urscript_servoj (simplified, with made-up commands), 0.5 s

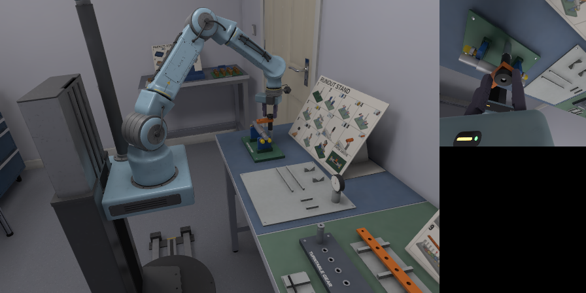R joints -39 42 -29 95 9 59 120, 570 182 149, -1 0 -100, 70 -72 0, 36. Torso joints 537. Base. Camera 165 -891 611, 13 88 -46, 98 -19 -8
servoj([-0.6775, 0.7270, -0.5105, 1.6623, 0.1611, 1.0232, 2.0876])
rq_move(128)
set_torso([0.537])
set_base([0.000, 0.000, 0.0000])

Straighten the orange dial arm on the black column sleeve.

servoj([-0.6726, 0.7223, -0.5104, 1.6566, 0.1532, 1.0335, 2.0797])
set_base([0.000, 0.000, -0.0002])
